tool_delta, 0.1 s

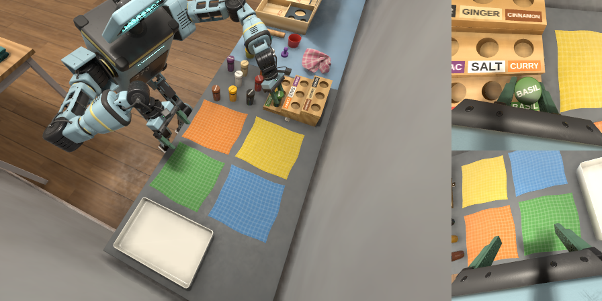R -210 724 437, 46 87 -20, -41 0 -91, 110. L 227 859 709, 41 85 -33, -63 0 -78, 41. Base. Camera 927, -4 89 45, 100 4 0

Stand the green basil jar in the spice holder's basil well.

R500500500 L499500502500500500490
